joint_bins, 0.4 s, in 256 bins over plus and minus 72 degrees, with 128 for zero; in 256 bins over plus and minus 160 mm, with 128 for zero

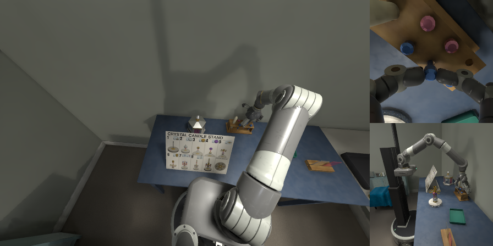R joints 18 56 7 76 -23 57 17, 706 -151 105, 0 0 -100, 76 -65 0, 13, tips 0 -20 157, 30 96 175, 0 16 160, -30 99 174. Torso joints 865. Base. Camera 12 176 905, 57 15 -80, 26 -97 0

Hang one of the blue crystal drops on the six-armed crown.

129 116 128 133 128 135 125 1 128 128 128 128 127 129 128 128 128 128 127 129 128 128 128 128
